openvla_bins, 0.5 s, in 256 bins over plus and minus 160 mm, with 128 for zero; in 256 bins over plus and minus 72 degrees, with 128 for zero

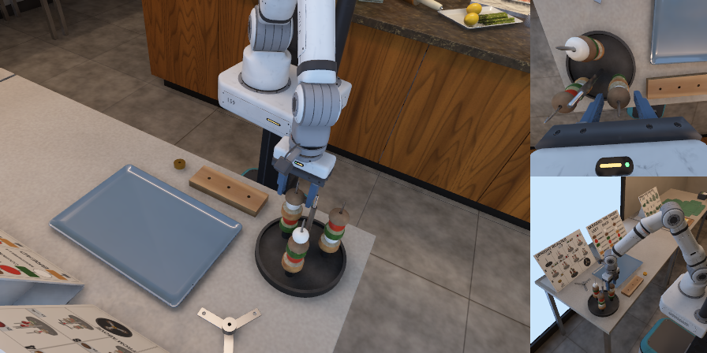R 64 38 767, -10 71 70, -87 -40 28, 54. Base. Camera 708, 10 -71 -70

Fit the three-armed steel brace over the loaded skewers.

131 112 114 128 128 128 126 128 128 128
